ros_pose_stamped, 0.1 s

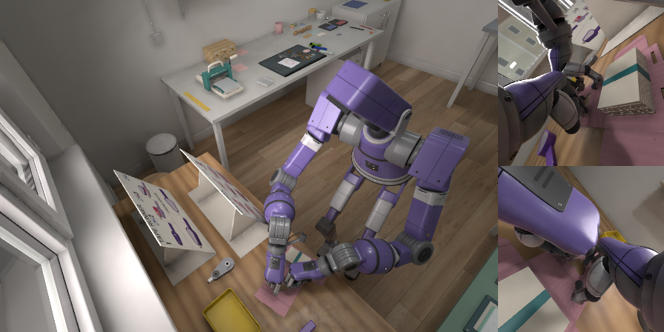R 606 -45 -1, 0 0 -100, 89 45 0, 22, tips 17 21 107, 17 72 108, 6 44 74, -10 40 66. L 594 3 16, 48 -9 -87, -54 76 -37, 0, tips 21 -44 80, 20 -42 122, 6 -44 74, -10 -40 66. Base. Camera 896 188 1001, -47 -50 -73, -66 74 -9
right_pose: {position: {x: 0.6061, y: -0.0447, z: -0.0011}, orientation: {x: 0.524, y: 0.852, z: -0.002, w: 0.001}}
right_gripper: {position: 0.0217}
right_thumb: {thumb_x: 0.0168, thumb_y: 0.0214, thumb_z: 0.1067}
right_index: {index_x: 0.0166, index_y: 0.0724, index_z: 0.1076}
right_middle: {middle_x: 0.0060, middle_y: 0.0438, middle_z: 0.0740}
right_ring: {ring_x: -0.0100, ring_y: 0.0404, ring_z: 0.0660}
left_pose: {position: {x: 0.5938, y: 0.0029, z: 0.0161}, orientation: {x: -0.327, y: 0.911, z: -0.125, w: 0.218}}
left_gripper: {position: 0.0000}
left_thumb: {thumb_x: 0.0213, thumb_y: -0.0438, thumb_z: 0.0803}
left_index: {index_x: 0.0200, index_y: -0.0419, index_z: 0.1224}
left_middle: {middle_x: 0.0059, middle_y: -0.0438, middle_z: 0.0742}
left_ring: {ring_x: -0.0101, ring_y: -0.0399, ring_z: 0.0664}
base: {forward: 0.0000, left: 0.0000, turn_left: 0.000}

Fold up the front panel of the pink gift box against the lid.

right_pose: {position: {x: 0.6074, y: -0.0441, z: 0.0000}, orientation: {x: 0.524, y: 0.852, z: -0.002, w: 0.001}}
right_gripper: {position: 0.0215}
right_thumb: {thumb_x: 0.0172, thumb_y: 0.0211, thumb_z: 0.1068}
right_index: {index_x: 0.0166, index_y: 0.0725, index_z: 0.1076}
right_middle: {middle_x: 0.0060, middle_y: 0.0438, middle_z: 0.0741}
right_ring: {ring_x: -0.0100, ring_y: 0.0404, ring_z: 0.0661}
left_pose: {position: {x: 0.5922, y: 0.0044, z: 0.0052}, orientation: {x: -0.327, y: 0.913, z: -0.118, w: 0.212}}
left_thumb: {thumb_x: 0.0213, thumb_y: -0.0439, thumb_z: 0.0799}
left_index: {index_x: 0.0200, index_y: -0.0339, index_z: 0.1184}
left_middle: {middle_x: 0.0059, middle_y: -0.0438, middle_z: 0.0741}
left_ring: {ring_x: -0.0102, ring_y: -0.0401, ring_z: 0.0656}
